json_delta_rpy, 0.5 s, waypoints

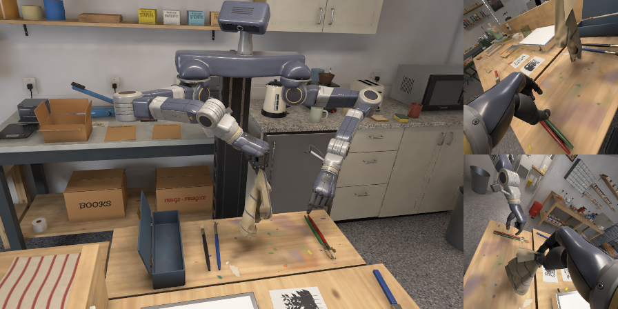R 486 -48 293, 1 21 -98, 35 91 20, 0, tips 15 42 125, 16 56 127, 7 45 63, -10 43 56, -22 42 51. L 458 163 112, -1 -26 -97, -86 50 -13, 24, tips 15 -20 125, 15 -74 125, 6 -44 74, -10 -41 66, -21 -39 60. Base. Camera 1336 -342 777, -87 21 -44, 21 98 5

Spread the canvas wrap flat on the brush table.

{"right": {"position": {"x": 0.1, "y": 0.3, "z": -0.5}, "rotation": {"roll": -0.3, "pitch": 0.3, "yaw": -0.2}, "thumb": {"thumb_x": 1.0, "thumb_y": 12.0, "thumb_z": -4.2}, "index": {"index_x": 2.9, "index_y": -17.7, "index_z": -6.2}, "middle": {"middle_x": 0.0, "middle_y": 0.0, "middle_z": 0.8}, "ring": {"ring_x": -0.1, "ring_y": 0.3, "ring_z": -0.1}, "little": {"little_x": 0.4, "little_y": 0.0, "little_z": -0.1}}, "left": {"position": {"x": 0.7, "y": 0.0, "z": 0.7}, "thumb": {"thumb_x": 0.1, "thumb_y": 0.3, "thumb_z": 0.0}, "index": {"index_x": -0.8, "index_y": 0.0, "index_z": 0.0}, "middle": {"middle_x": -0.1, "middle_y": 0.1, "middle_z": -0.2}, "ring": {"ring_x": -0.3, "ring_y": -0.2, "ring_z": -0.6}, "little": {"little_x": 0.2, "little_y": -0.1, "little_z": 0.5}}, "base": {"forward": 0.0, "left": 0.1, "turn_left": 0.0}}
